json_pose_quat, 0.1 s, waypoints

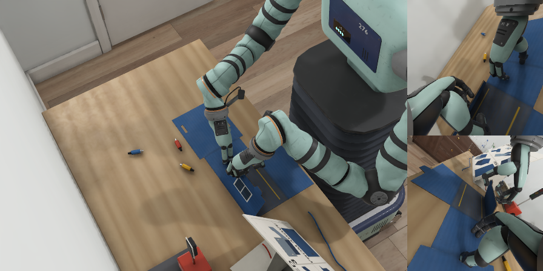R 433 -49 774, 0 0 -100, 34 94 1, 40, tips 13 13 104, 18 66 105, 3 66 105. L 431 64 826, -17 4 -99, -96 23 17, 22, tips 13 -15 90, 14 -63 91, 5 -37 62. Base. Camera 789 635 2042, -22 -50 -84, -88 48 -6
{"right": {"position": [0.433, -0.049, 0.774], "rotation": [0.002, 0.174, 0.985, 0.003], "gripper": 0.040, "thumb": [0.013, 0.013, 0.104], "index": [0.018, 0.066, 0.105], "middle": [0.003, 0.066, 0.105]}, "left": {"position": [0.431, 0.064, 0.826], "rotation": [0.052, 0.618, -0.782, -0.069], "gripper": 0.022, "thumb": [0.013, -0.015, 0.090], "index": [0.014, -0.063, 0.091], "middle": [0.005, -0.037, 0.062]}, "base": [0.000, 0.000, 0.000]}

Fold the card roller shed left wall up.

{"right": {"position": [0.433, -0.051, 0.764], "rotation": [-0.001, 0.180, 0.984, -0.002], "gripper": 0.045, "thumb": [0.012, 0.009, 0.105], "index": [0.019, 0.066, 0.105], "middle": [0.002, 0.069, 0.106]}, "left": {"position": [0.443, 0.064, 0.829], "rotation": [0.052, 0.620, -0.780, -0.069], "gripper": 0.023, "index": [0.013, -0.062, 0.091], "middle": [0.005, -0.037, 0.063]}, "base": [-0.001, 0.001, 0.000]}
